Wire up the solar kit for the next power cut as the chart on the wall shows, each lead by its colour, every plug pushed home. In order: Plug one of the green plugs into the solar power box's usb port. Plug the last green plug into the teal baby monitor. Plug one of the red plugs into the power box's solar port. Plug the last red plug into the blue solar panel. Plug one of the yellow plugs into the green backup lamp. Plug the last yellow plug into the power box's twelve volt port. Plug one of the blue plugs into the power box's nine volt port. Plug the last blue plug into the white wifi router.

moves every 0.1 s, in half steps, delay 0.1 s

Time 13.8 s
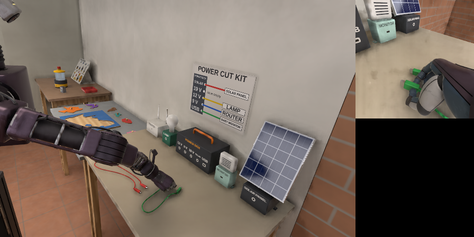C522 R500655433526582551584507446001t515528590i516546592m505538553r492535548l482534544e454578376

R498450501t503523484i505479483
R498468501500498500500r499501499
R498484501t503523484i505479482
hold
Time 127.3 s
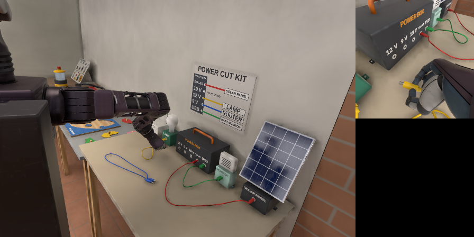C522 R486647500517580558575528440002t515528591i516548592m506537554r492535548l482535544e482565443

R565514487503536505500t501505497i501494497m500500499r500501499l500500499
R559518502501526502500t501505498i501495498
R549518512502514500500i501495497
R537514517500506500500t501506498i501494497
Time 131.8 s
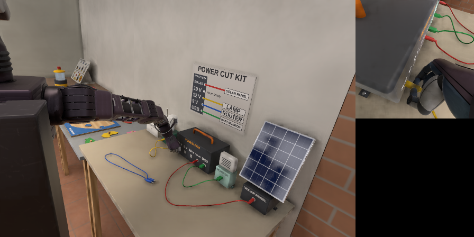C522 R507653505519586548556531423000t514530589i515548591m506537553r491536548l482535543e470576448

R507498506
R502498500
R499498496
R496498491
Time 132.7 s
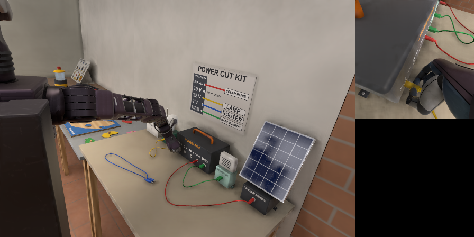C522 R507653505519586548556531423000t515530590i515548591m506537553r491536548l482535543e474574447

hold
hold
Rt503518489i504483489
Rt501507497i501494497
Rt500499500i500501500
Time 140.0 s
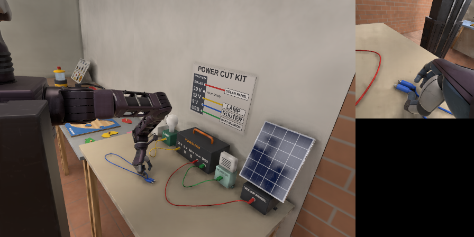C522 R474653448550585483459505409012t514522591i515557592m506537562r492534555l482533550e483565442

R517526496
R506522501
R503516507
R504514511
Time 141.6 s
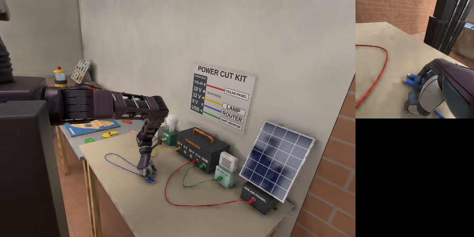C522 R478658449549585482460503408012t514522591i514558593m506537562r492534555l482533550e480570443

R471450512i498504501e494454517
R469456509i501494496
R478472505i502492495e491478510
hold
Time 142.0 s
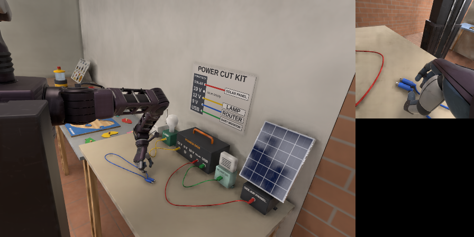C522 R473650452549585482460504408014t514522591i513562595m506537562r492534555l482533550e480562446

R498496501
Ri500499499
hold
R499500498
R506508493
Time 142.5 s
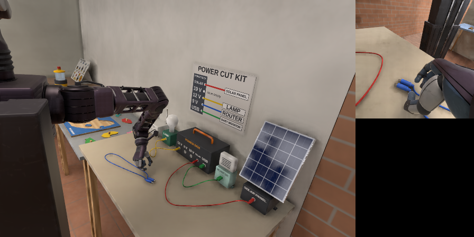C522 R472649452549585482460504408012t514522591i514557592m506537562r492534555l482533550e479561446

R516516492500502500500
R526526488
R530530487500502500500
R524532487500502500500
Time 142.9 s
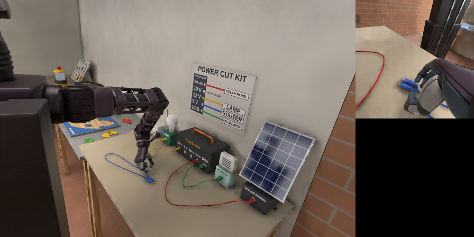C522 R475652451549585481459504409012t514522591i514557592m506537562r492534555l482533550e479562446

R514526491
R505522495
R500516498
R499510498
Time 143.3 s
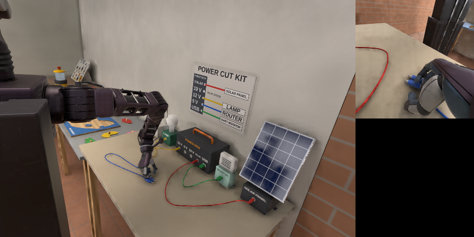C522 R479657450549585481458503409012t514522591i514557592m506537562r492534555l482533550e479566445

R499504498
R508502494
R517502490
R524500487
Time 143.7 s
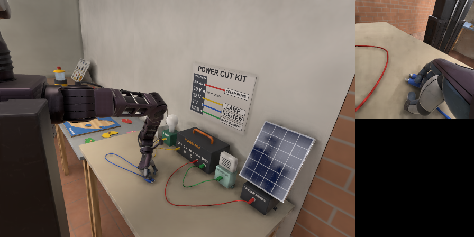C522 R479658449549585481458503409011t514522591i515556591m506537562r492534555l482533550e478567445

R526500486i499501502
R526500486i499502502
R526500486
R524500485i500501501
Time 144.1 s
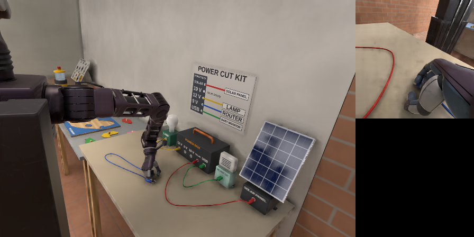C522 R484658447549585481458503409011t514522591i514556592m506537562r492534555l482533550e481566443

R522498487i500500499
R512498491i500499499
hold
hold
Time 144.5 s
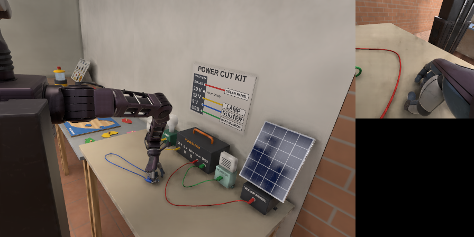C522 R488659445549585481458503409012t514522591i514557592m506537562r492534555l482533550e483566442

hold
hold
hold
hold
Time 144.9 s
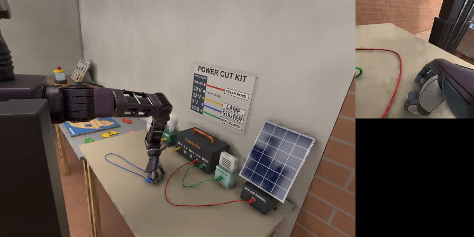C522 R488658445549585481458503409012t514522591i514557592m506537562r492534555l482533550e483566441

hold
hold
hold
hold
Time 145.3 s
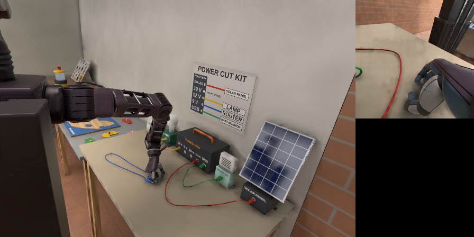C522 R488658445549585481458503409012t514522591i514557592m506537562r492534555l482533550e483566441

hold
hold
hold
hold
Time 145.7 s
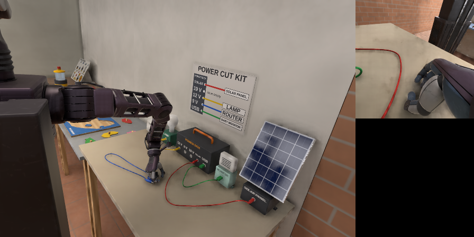C522 R488658445549585481458503409012t514522591i514557592m506537562r492534555l482533550e483566441

hold
hold
hold
hold
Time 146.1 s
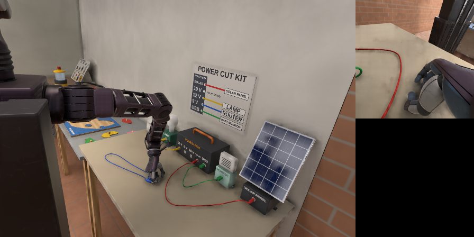C522 R488658445549585481458503409012t514522591i514557592m506537562r492534555l482533550e483566441

R488486499
R475476502
R450474511
R428484518
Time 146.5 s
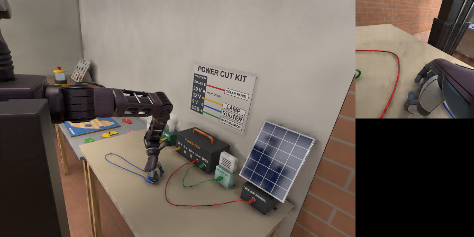C522 R486656445549585481458504409012t514522591i514557592m506537562r492534555l482533550e484564441

R417490521
R417494521e462502532
R432496517
R452498511
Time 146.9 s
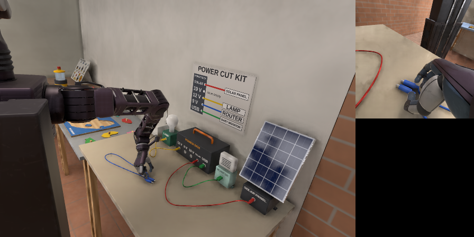C522 R472654449549585481458504409012t514522591i514557592m506537562r492534555l482533550e479564446

R474498504
hold
hold
hold
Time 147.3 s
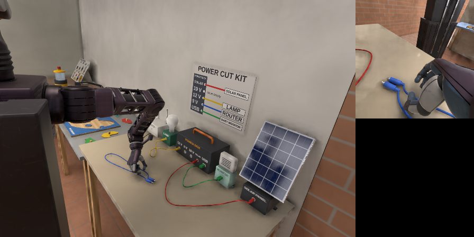C522 R466654450549585481458504409012t514522591i514557592m506537562r492534555l482533550e475564448

R503506495499500504500
R506516491498500508500
R509524488496500509500
R511528488495500511500
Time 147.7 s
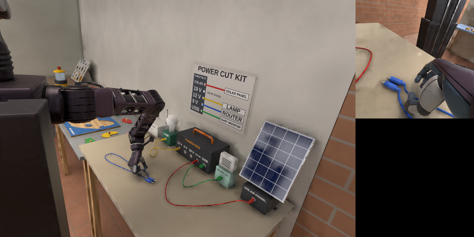C522 R467656450546586480458501409012t514522591i514557592m506537562r492534555l482533550e476565448

R506526491
R501522494
R499514498
R499506498
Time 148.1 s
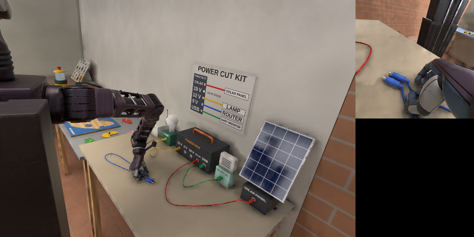C522 R468661448543588478458497409012t514522591i514557592m506537562r492534555l482533550e475569448

R496500491
R492500480
R490500475
R488500472
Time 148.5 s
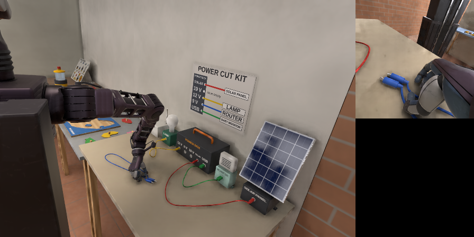C522 R467661446543588478458498409013t515521591i514557592m506537562r492534555l482533550e475569447

R488500472
R487500470
R487500470
R485500470
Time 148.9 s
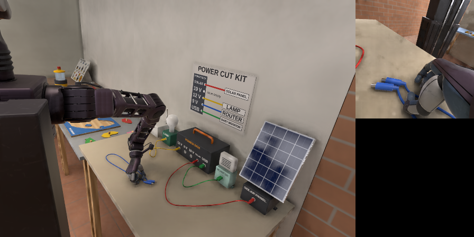C522 R465661441543588479458498409013t515521591i514557592m506537562r492534555l482533550e477568446

R483500469t498502499
R479500468e510504492
R479500466
R479500466
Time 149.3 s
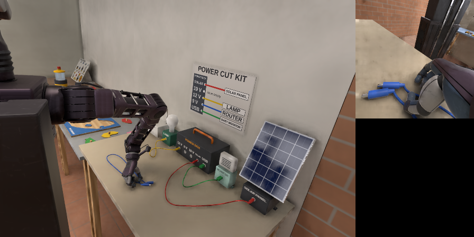C522 R462661436543588479458498409012t514522590i514557592m506537562r492534555l482533550e478568445

R481500469
R482498473
R488498481e506506491
hold
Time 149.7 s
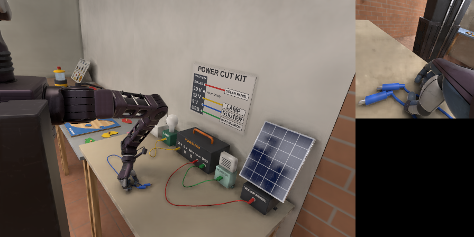C522 R458661431543588479458498409012t514522590i514557592m506537562r492534555l482533550e479569445

hold
Rt500501500
hold
Rt501501501
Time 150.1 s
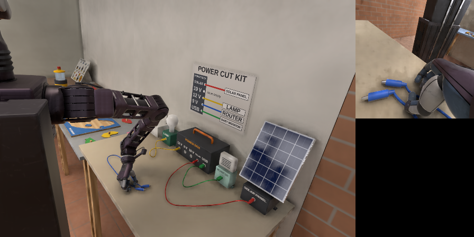C522 R458661430543588478458498409012t513522590i514557592m506537562r492534555l482533550e480569444

hold
R499500498498500501500
R499498498493500504500
R498496500488500505500
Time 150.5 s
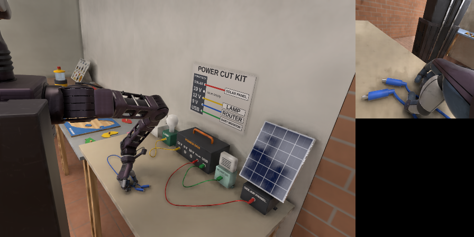C522 R458661430542588477458497409012t514522591i514557592m506537562r492534555l482533550e480569444

R500496502486502505500
R503496507491500504500
R507498514495500503500
R509500521t500499500
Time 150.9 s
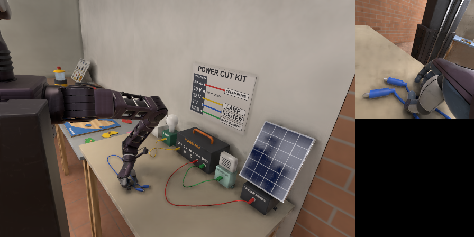C522 R458660431539587471458489410011t514523591i514557592m506537562r492534555l482533550e479570444

R511500523
R511500523
R509500523t500498500
R506492518
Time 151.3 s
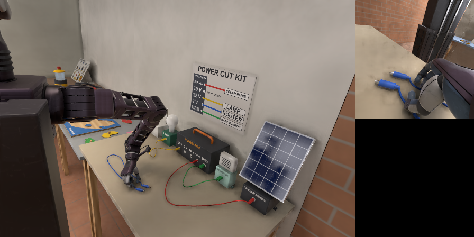C522 R461660435539587471458488410011t515523591i514557592m506537562r492534555l482533550e478571445

R504482511502498499500
R501474504505494495500
R502474500510486492500
R502478500512482491500
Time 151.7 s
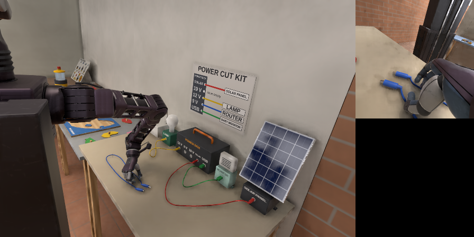C522 R461657437541587474461491409012t514522591i514557592m506537562r492534555l482533550e479569445

R502480500514480491500
R500484502512482491500
R500488500510486492500
R500492500507492496500
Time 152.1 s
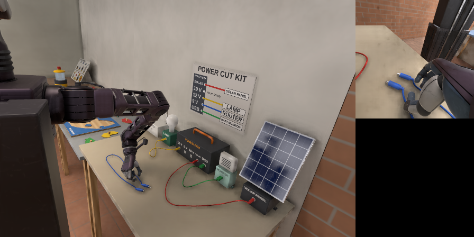C522 R462653438549586487472501404012t514522591i514557592m506537562r492534555l482533550e480565444

hold
hold
hold
R512506491499502498500
R525514483499504498500
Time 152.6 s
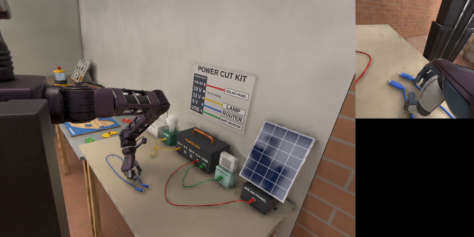C522 R463653438550586491474504403012t514522591i514557592m506537562r492534555l482533550e481564444

R536524480499506498500
R535532482499506498500
R526534486
R514530493
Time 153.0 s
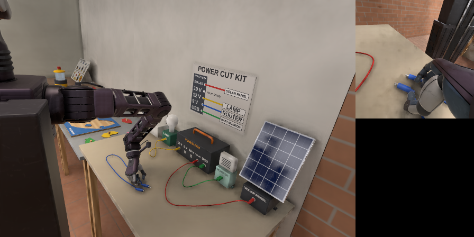C522 R469657435551585488471503404012t514522591i514557592m506537562r492534555l482533550e482566442

R505518497
hold
hold
Ri499504503
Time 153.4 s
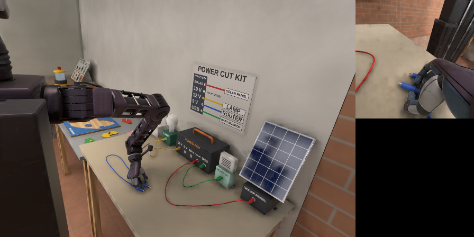C522 R470660434551585486471502404011t514522591i515554589m506537562r492534555l482533550e482568442

hold
R504508499i498505504
R505498497
R506486501t499494500i497512503
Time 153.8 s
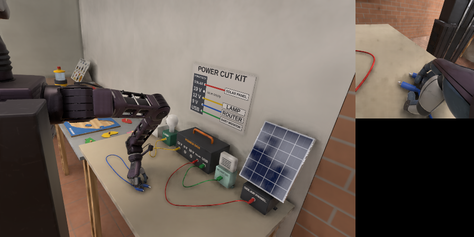C522 R470659435550585486470501405012t514522591i515555591m506537562r492534555l482533550e482568442

R503476505i497512502
R497470512t499491500i498512499
R492474515t499489502i499508500
R495484513500500500500i500504500
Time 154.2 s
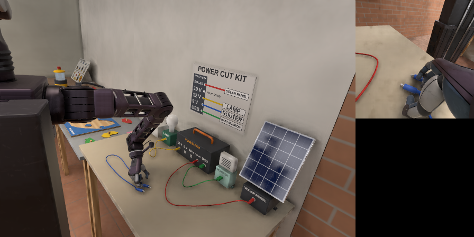C522 R471655436551585487471503404026t514514591i512569593m506537562r492534555l482533550e484565441

hold
hold
hold
hold
R498496508502500499500t500496507i500507510e496494507
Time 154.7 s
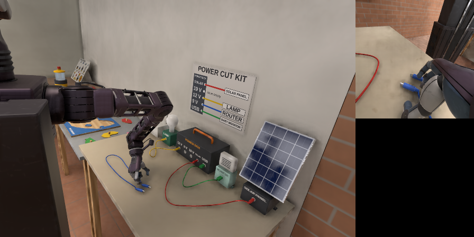C522 R471654438551585487471503404035t513507593i513572593m506537562r492534555l482533550e484564441

R498492518505500497500
R499492522509500496500t500492509i500512508
R500498518509500496500t502486505i500510502
R501506513
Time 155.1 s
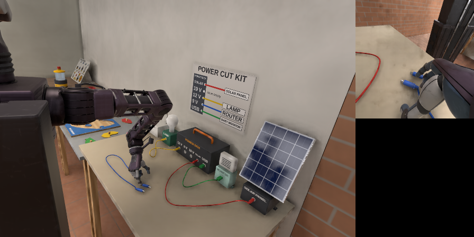C522 R471653441552585490471506405044t513502600i512581603m506537562r492534555l482533550e483563442

R500512508t500492501i501503500
R499516504t498497500
R498516500
R497512495
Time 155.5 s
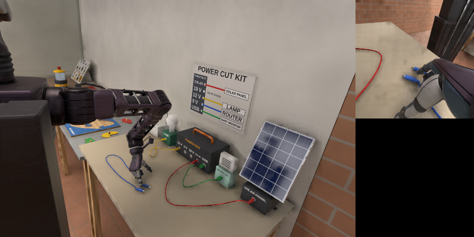C522 R471655443553585492471509405061t513490603i513589604m506537562r492534555l482533550e482564443

R497506493
R495502488
R493500484
R492500480
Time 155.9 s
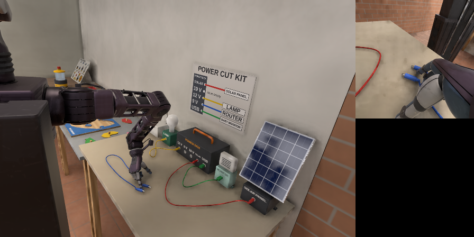C522 R471657442553585492471509405061t513489603i513589604m506537562r492534555l482533550e482565444

R492500480
R492500482
R493500484
hold
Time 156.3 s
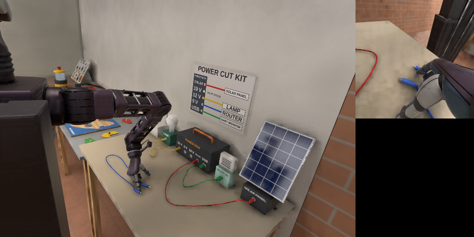C522 R469657438553585492471509405061t513489603i513589604m506537562r492534555l482533550e482565443

hold
hold
hold
hold
